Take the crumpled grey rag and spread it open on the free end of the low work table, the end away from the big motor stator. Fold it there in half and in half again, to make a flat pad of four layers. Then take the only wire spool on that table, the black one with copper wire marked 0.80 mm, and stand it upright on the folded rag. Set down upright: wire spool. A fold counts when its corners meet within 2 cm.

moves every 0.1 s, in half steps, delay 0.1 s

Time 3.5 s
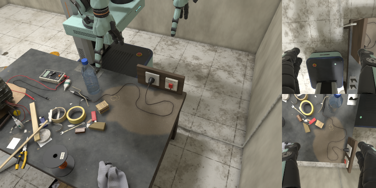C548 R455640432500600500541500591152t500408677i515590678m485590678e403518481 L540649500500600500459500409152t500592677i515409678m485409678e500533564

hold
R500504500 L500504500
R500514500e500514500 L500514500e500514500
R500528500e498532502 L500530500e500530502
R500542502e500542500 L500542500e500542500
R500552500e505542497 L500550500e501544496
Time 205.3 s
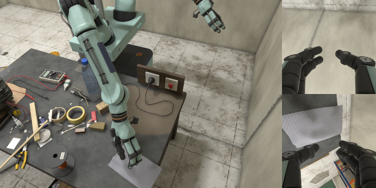C548 R477701336513583446564451441052t500462677i515536678m485536678e435584433 L601661508562558446547528584034t500529677i515473678m485472678e502559576

R524488504
hold
R500500500
hold
hold
hold
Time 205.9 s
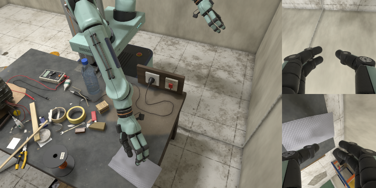C548 R481699337516581443562447442052t500462677i515536678m485536678e437583435 L601661508562558446547528584034t500529677i515473678m485472678e502559576

R502500500500500498500
R504500501
R506500501501502496500
R508500503503502496500
R510502504503502494500
R510502502501502492500
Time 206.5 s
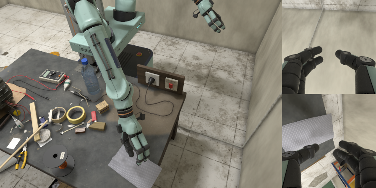C548 R483699338518581444560446441052t500462677i515536678m485536678e436584434 L601661508562558446547528584034t500529677i515473678m485472678e502559576

R514502502501504492500
R516502502503504492500
R518500503504504490500e502504498
R518500503504504488500e504502499
R524498504504504486500
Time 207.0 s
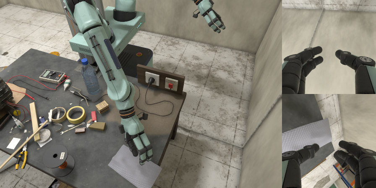C548 R487699338523581445553443438052t500462677i515536678m485536678e437585434 L601661508562558446547528584034t500529677i515473678m485472678e502559576

R522500501504506486500
R524500502504506486500
R526498502502506486500e508504499
R524498500502508484500e512504502
R528496500503508482500e506504499
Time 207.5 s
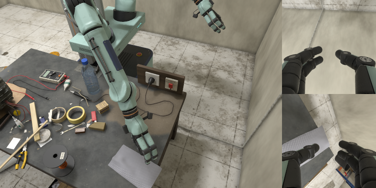C548 R493699339530579446542439433052t500462677i515536678m485536678e438586433 L601661508562558446547528584034t500529677i515473678m485472678e502559576

R529494498503508482500e503506496
R529494496503510482500e503506496
R529494496503510482500e503508494
R527490494503510480500e501506496
R526490492503512480500
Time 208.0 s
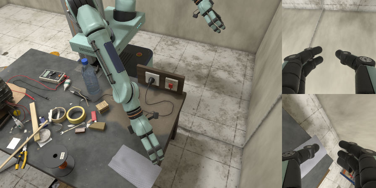C548 R501697338537575446525435428052t500462677i515536678m485536678e438587432 L601661508562558446547528584034t500529677i515473678m485472678e502559576

R528488488503514480500
R526488488501514480500
R524488490501514480500
R520488487501514480500
R519488485501516480500e499508494
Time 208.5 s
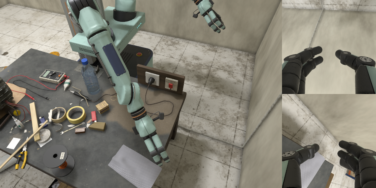C548 R508694335543569442504434425052t500462677i515536678m485536678e440589431 L601661508562558446547528584034t500529677i515473678m485472678e502559576

R515488482501516480500e499508494
R513488482501518480500e501510494
R511488481501520482500e501510496
R507490483502520484500
R503492480502520484500
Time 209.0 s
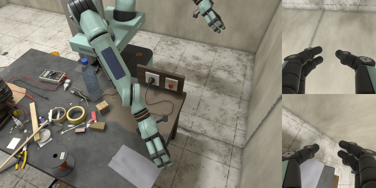C548 R512691330545562436480437425052t500462677i515536678m485536678e440592430 L601661508562558446547528584034t500529677i515473678m485472678e502559576

R501492480501520484500e501508494
R499494482502522484500e497508493
R495496483502522484500
R492498485502522486500
R488500484504522486500e503508496
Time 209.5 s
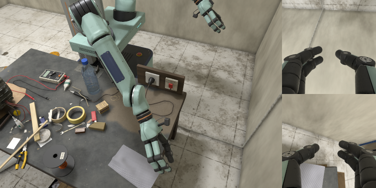C548 R511690325540558429457444430052t500462677i515536678m485536678e441594429 L601661508562558446547528584034t500529677i515473678m485472678e502559576

R490502486506522487500e499510494
R486506488506522491500e503510494
R491506491503520492500e509510497
R495508493501518496500e514510498
R501512496500514502500e520512499
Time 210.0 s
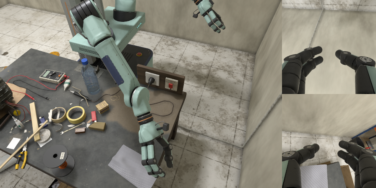C548 R508691321531557424439452438052t500462677i515536678m485536678e443596428 L601661508562558446547528584034t500529677i515473678m485472678e502559576

R504514499499512508500e526514500
R508514501498510512500e532514503
R517514507498506516500e538514506
R520516513495504521500e541516507
R522516516494502523500
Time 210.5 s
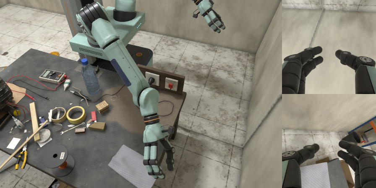C548 R510695321519559421439445444052t500462677i515536678m485536678e451600429 L601661508562558446547528584034t500529677i515473678m485472678e502559576

R522516518496500524500
R522514518498500524500
R519514521498500524500
R519512523498500524500
R517512523501500522500
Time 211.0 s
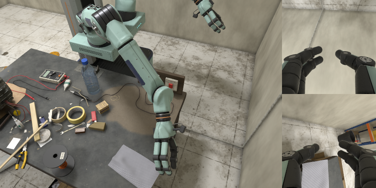C548 R515699326506559420453431445052t500462677i515536678m485536678e462604432 L601661508562558446547528584034t500529677i515473678m485472678e502559576

R519512523501500520500e538510516
R514510525501500520500e538510516
R514510525503500519500e532510515
R513508522503500517500e526510512
R511506520501498516500e524508512
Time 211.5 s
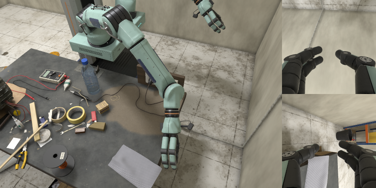C548 R519702333496561421467424444052t500462677i515536678m485536678e470606436 L601661508562558446547528584034t500529677i515473678m485472678e502559576

R511508520502498514500e524508512
R509506518502500512500
R509504518502500511500
R506504515503500509500
R504504511503500507500
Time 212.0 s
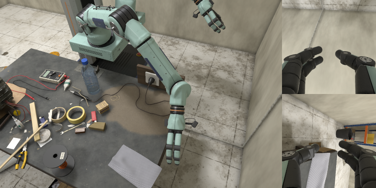C548 R522704338489561422476422442052t500462677i515536678m485536678e475608438 L601661508562558446547528584034t500529677i515473678m485472678e502559576

R505502509501498506500
R503500507e511500508
R501500504500500502500
hold
hold
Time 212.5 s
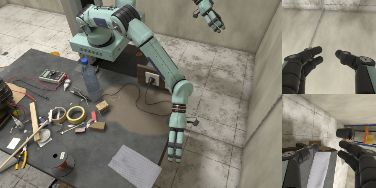C548 R522704340488561422480421441052t500462677i515536678m485536678e476608439 L601661508562558446547528584034t500529677i515473678m485472678e502559576

hold
R497510506496506501500
R496522512491512503500
R495538519487520506500
R490546523481526507500
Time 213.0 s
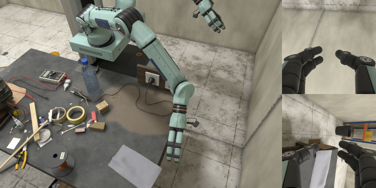C548 R521708342480557420477418448052t500462677i515536678m485536678e481613441 L601661508562558446547528584034t500529677i515473678m485472678e502559576

R488554526478528509500
R488554526476530508500
R487552520478528509500
R484550514480524509500
R478540501485518508500
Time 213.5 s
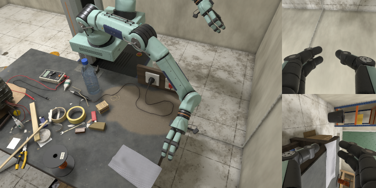C548 R517722347456539419473408471052t500462677i515536678m485536678e494639447 L601661508562558446547528584034t500529677i515473678m485472678e502559576

R473532490489512506500
R474524484491508505500
R480522487493506503500
R487512492496504501500
hold
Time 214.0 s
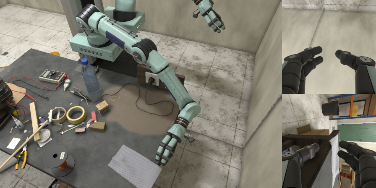C548 R511728344448531421474406480052t500462677i515536678m485536678e493653447 L601661508562558446547528584034t500529677i515473678m485472678e502559576

hold
hold
R494500487
R486500473
R481502467500500502500
R483500467
